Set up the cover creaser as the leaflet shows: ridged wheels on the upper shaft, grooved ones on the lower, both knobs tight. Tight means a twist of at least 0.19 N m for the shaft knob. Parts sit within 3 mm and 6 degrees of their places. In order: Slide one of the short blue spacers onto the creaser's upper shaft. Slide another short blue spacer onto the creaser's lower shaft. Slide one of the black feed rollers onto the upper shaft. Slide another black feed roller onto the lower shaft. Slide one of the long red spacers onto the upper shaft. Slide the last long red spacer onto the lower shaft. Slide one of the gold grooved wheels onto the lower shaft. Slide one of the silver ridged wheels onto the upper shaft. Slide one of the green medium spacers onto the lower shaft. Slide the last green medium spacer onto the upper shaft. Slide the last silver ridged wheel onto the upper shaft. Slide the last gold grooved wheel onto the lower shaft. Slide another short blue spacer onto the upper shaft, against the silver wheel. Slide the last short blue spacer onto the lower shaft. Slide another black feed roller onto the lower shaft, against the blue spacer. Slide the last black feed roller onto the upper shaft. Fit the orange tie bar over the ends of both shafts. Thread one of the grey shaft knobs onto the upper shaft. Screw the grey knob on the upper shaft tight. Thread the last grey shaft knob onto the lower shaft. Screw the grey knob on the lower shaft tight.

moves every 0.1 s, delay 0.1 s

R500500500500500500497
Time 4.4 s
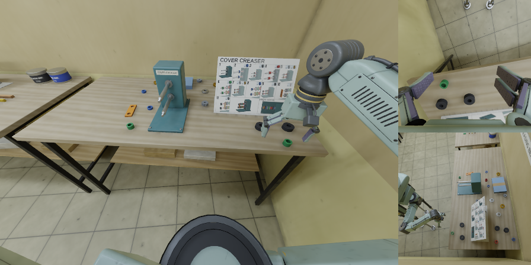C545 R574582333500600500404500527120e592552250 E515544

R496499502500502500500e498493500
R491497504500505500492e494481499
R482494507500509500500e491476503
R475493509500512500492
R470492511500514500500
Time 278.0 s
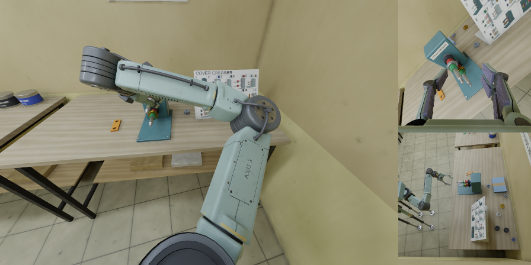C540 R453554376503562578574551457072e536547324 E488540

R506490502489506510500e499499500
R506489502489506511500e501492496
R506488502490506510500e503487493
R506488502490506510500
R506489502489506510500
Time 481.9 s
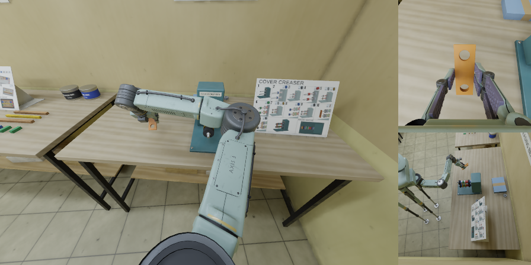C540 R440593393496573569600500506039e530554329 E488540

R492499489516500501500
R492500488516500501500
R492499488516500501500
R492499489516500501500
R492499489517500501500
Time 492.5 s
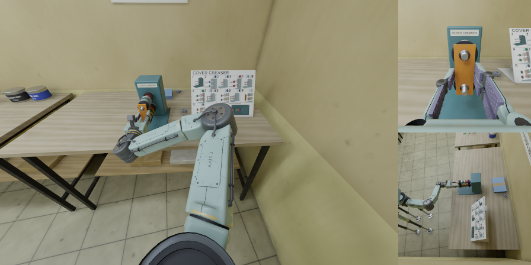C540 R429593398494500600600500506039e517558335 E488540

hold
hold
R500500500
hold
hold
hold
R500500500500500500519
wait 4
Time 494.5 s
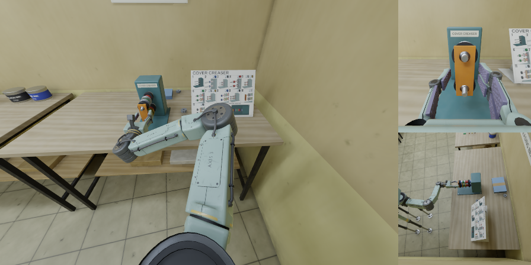C540 R429592398494500600600500506058e517558335 E488540

hold
R501501492
R502501483
R502500472501499500500
R502500467
R502500471
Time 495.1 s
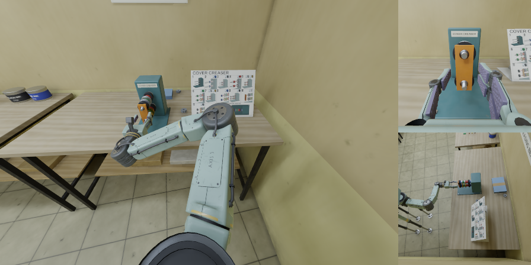C540 R430592390493500600600500507058e518558334 E488540

R501500482
R500500492
hold
hold
R500500500
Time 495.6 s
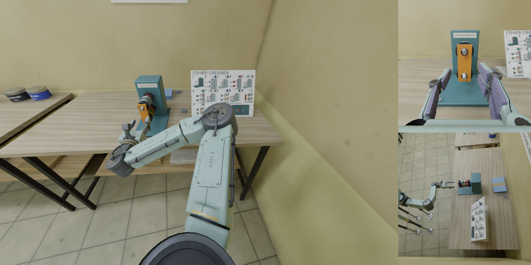C540 R431592383493499600600500507058e517558335 E488540

hold
hold
R500501500
hold
R500501500
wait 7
R505501497496500500500
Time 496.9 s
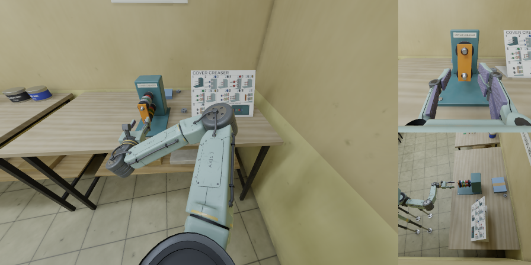C540 R430593383493499600600500507058e517558335 E488540

R512501495492500499500
R519501495488499499500e527488489
R523500496485498499503
R524499499483498498500
R523497503483499498497
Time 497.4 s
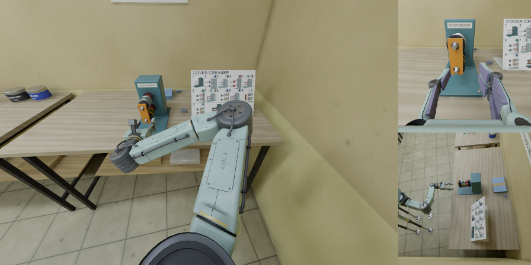C540 R440593381492521597600500509061e531553329 E488540

R522496505483499498500
R524496505483499498500e534499482
R524496505483498498500e532508484
R524496506482498499500
R523496507482498499500
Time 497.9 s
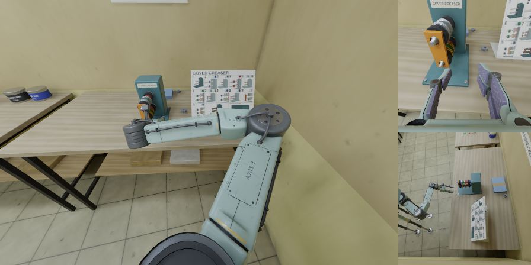C540 R452591384490550586599500511056e547552320 E488540

R523496506483498498500
R524496505483499498503
R524496505483499498500
R522495505484498498500
R521496504484498498495
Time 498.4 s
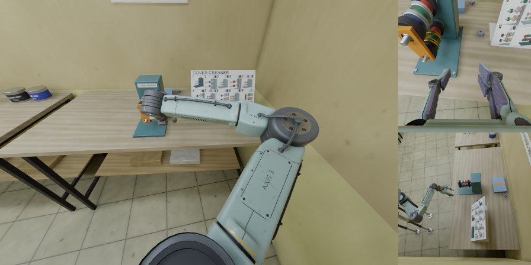C540 R464589387490573567599500514059e554550314 E488540

R517497503487499499500
R511498502492500499500
R505499502496500500500
hold
R500500500
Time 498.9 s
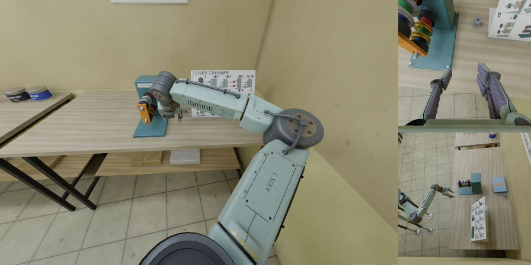C540 R469588388490582556599502516054e555551313 E488540

hold
hold
hold
B504500500
B514498499
B529496498
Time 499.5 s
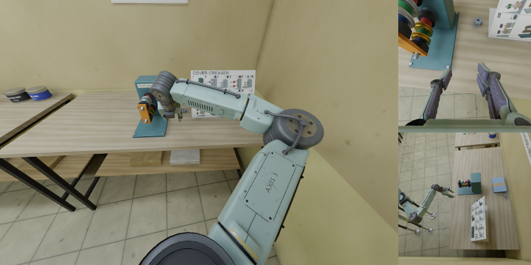C540 R469587388490582557599501515054e555551314 E488540

B543495496
B554494496
B561492495
B562492495
B559492495
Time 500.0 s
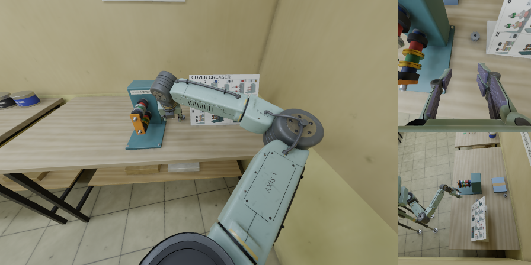C540 R469588388490582557599501515054e555551313 E488540

B549494496
B538495497
B523497498
hold
hold
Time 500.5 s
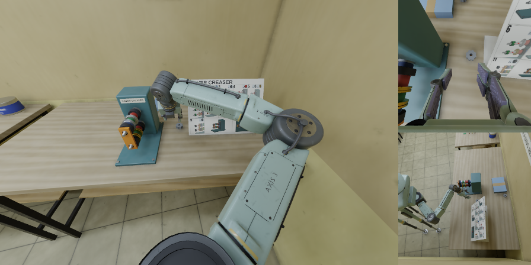C540 R469588388490582556599502515054e555550312 E488540

hold
hold
hold
hold
hold
hold
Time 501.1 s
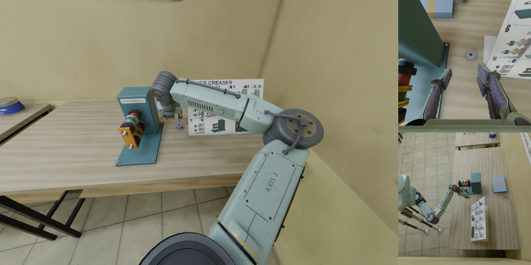C540 R469588388490582556599501515054e555551313 E488540

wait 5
R500500501
R500503505497500499500
R501507510493500499500
R501512516488500498500
R500515520485500497500
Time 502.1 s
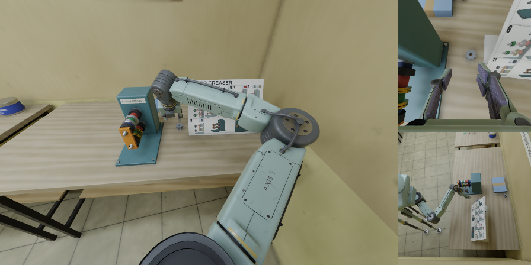C540 R469589390491586551599501515054e551552316 E488540

R499517523484500497500
R499519525484500497500
R500518525484500497500
R500516524484499497500e463506521
R500516523485499497500
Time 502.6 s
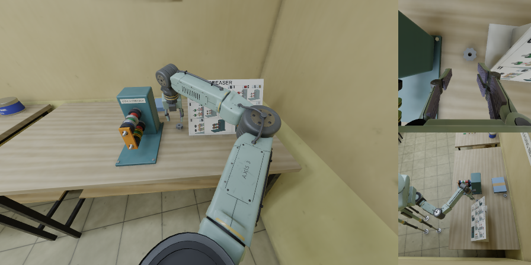C540 R469598403496597524599501515054e534556328 E488540

R500518522486500497500
R502524520488500497500
R504527518491500498500
R505523513495500499500
R504516508498500499500
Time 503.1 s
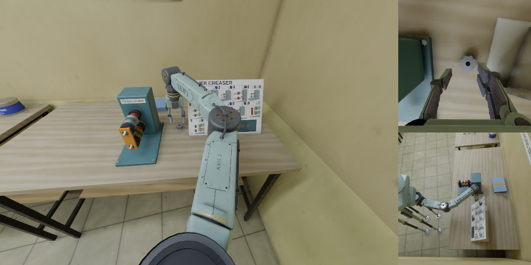C540 R470611413499600500599501516054e516563336 E488540

R503508503
R501503501500500499500
hold
hold
hold
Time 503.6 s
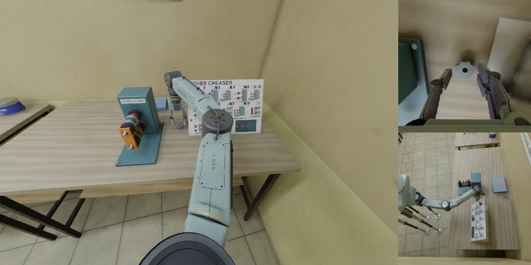C540 R471613414500600500599500516054e515564336 E488540

hold
R500499500
hold
R500499500
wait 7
R501501500
R501504500
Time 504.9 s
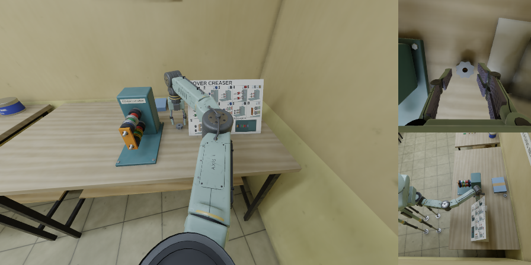C540 R471613414500600500599500516054e515564336 E488540

R501506500
R500507500
R500506500
R500506500
R500506500e502499499
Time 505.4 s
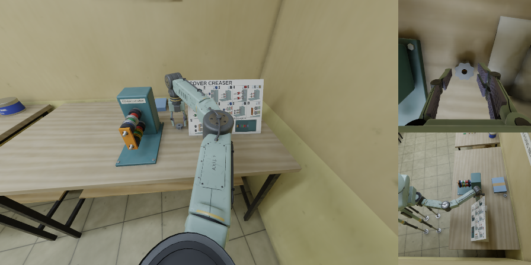C540 R471616414500600500599500516054e516566336 E488540

R500506500
R500505500500501501500
R500506500
R501506500
R501506500
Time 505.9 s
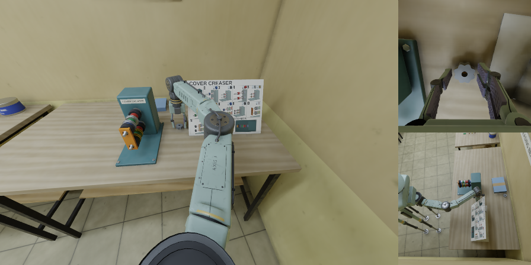C540 R471619414499600500599501516054e517567336 E488540

R501505499
R500503499
R500501500
hold
hold
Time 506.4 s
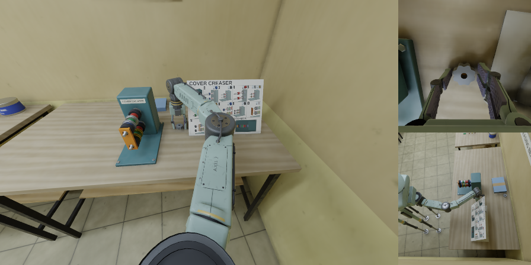C540 R471620414499600500599501515054e517567336 E488540

R500500500500500500475
hold
hold
hold
hold
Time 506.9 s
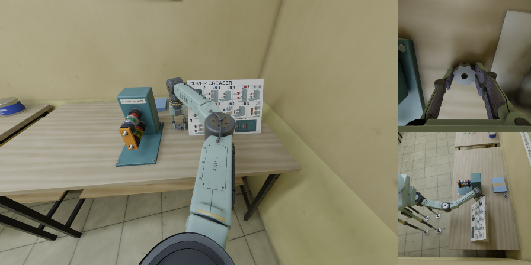C540 R471620414499600500599501515043e517567336 E488540

hold
hold
hold
hold
hold
R499492500
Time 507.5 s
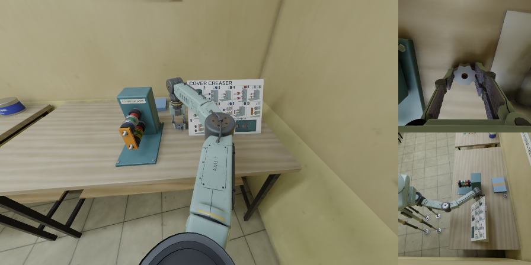C540 R471620414499600500599501515042e517567336 E488540

R497482499
R495470494502500500500
R494466489505500500500e513480493
R495466484508500501500
R495471480510501503500
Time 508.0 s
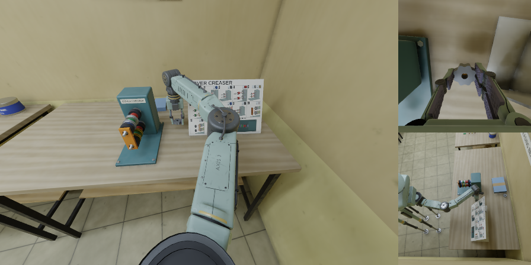C540 R469606410499600507599500516042e522559334 E488540

R497478479513501504500
R498483479515501504500
R499485479516502504500e539488478
R500486479516502504500
R500486479516501504500
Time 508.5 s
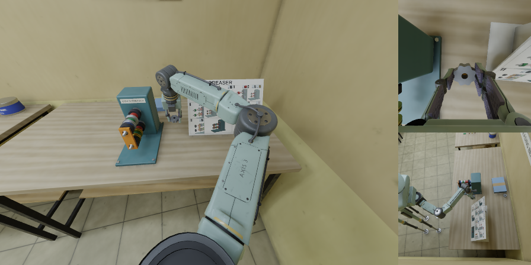C540 R468597398493593536599502513042e542554323 E488540

R500485479516501504500
R500485479516501503500
R500486480516501503500e522492479
R500490485512501503500
R500493490507501502500
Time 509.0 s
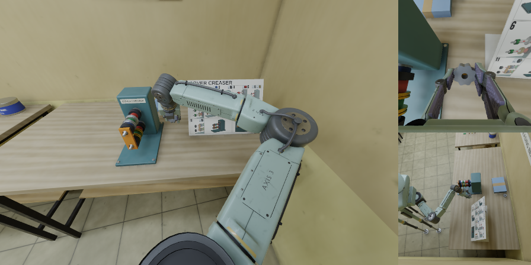C540 R468590389489580558599504512042e555550313 E488540

R500497495503500501500
hold
hold
hold
B496500500
B486502501
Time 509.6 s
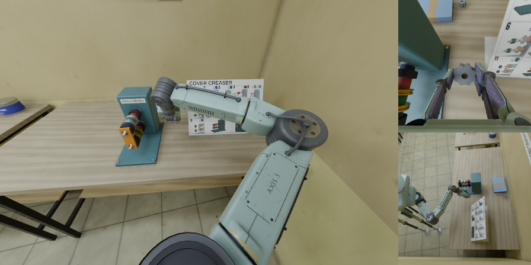C540 R468589388489579560599505512042e556550311 E488540

B471503502
B456505504
B445506504
B439507505
B439506504
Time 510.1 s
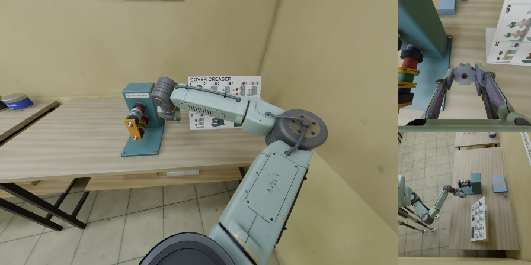C540 R468589388489579560599505512042e556550308 E488540

B444505504
B452505504
B464504503
B479502502
hold
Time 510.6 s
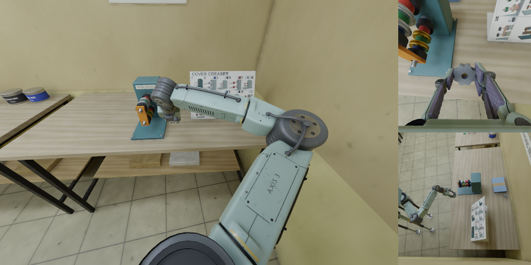C540 R468589388489579561599505512042e556550312 E488540

hold
hold
hold
hold
hold
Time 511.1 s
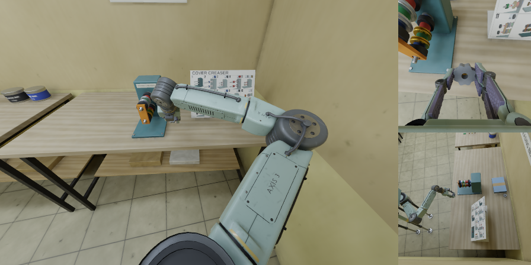C540 R468589388489579560599505512042e556550312 E488540

hold
R496499499503500500500
R491497497507501500500
R485497496512501500500
R480497495515501501500
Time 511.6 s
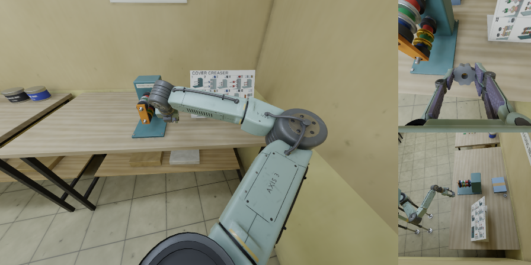C540 R465588387489573568599504512042e555549312 E488540

R479497495517501501500
R479496495517502501500
R479495494517502501500e487505513
R479495494517501501500e486514517
R479496494517501501500
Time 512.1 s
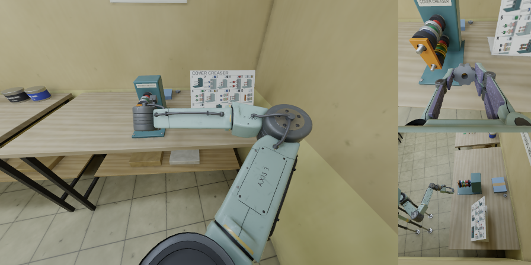C540 R453586384490547588599502510042e549551318 E488540

R479496494517502501500
R479495494517502500500
R479495494517501500500
R476496496516501501500
R472496499516501501500
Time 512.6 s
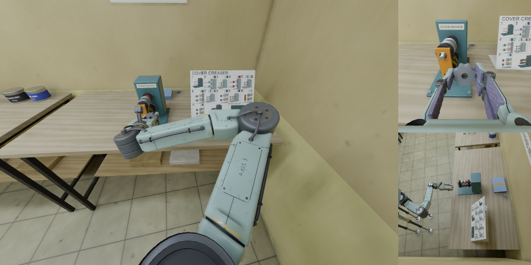C540 R441584381492518598600501508042e536553326 E488540

R466497503517502501500
R467498506516502501500
R476499509511501501500
R490500511504500500500
R498500508
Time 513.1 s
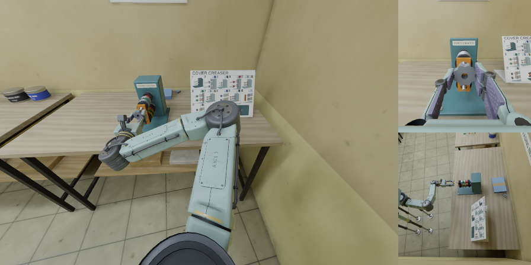C540 R430583385494500600600501506042e519556334 E488540

R500500504
hold
hold
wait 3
R500501500
hold
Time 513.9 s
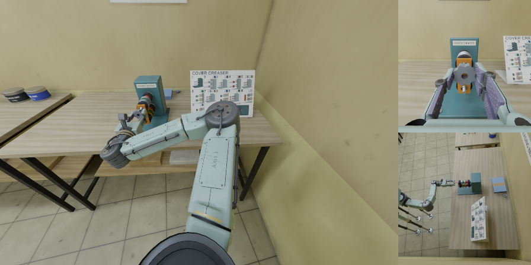C540 R430583386494500600600501506042e519556334 E488540

hold
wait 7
R500499501
R499499503
R498500504
R498500504
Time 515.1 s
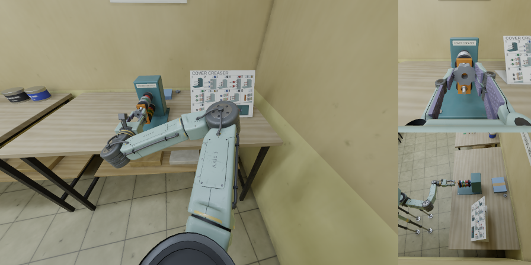C540 R429583387494500600600501506042e519556334 E488540

R499500504
R499499505
R499500505
R499500504
R500500503
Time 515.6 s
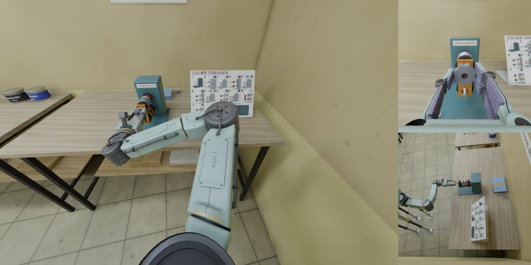C540 R429584389494500600600501506042e519556334 E488540

R500499504
R500499504
R499500505
R500500504
R500500504
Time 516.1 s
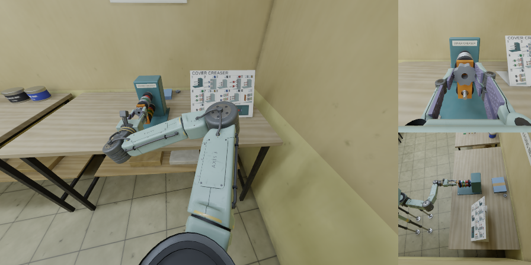C540 R429583391494500600600501506042e519557334 E488540

R500500504
R499501505
R500500500
hold
hold
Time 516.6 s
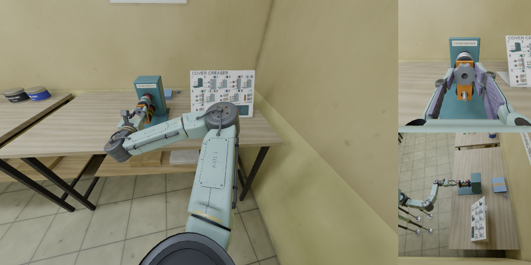C540 R429583392494500600600501506042e519557334 E488540

R499500500
hold
hold
hold
hold
R499500501
R499500502
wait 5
R499500503500500506500
R499500502499500514500
R499500502499500519500
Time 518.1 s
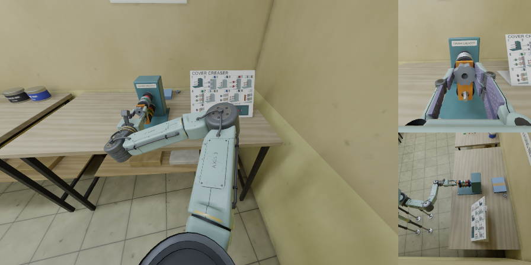C540 R429583392494500600599513506042e520559334 E488540

R498500502499500521500
R498500503499500522500
R498500502499500522500
R499500502499500522500
R498500502499500521500
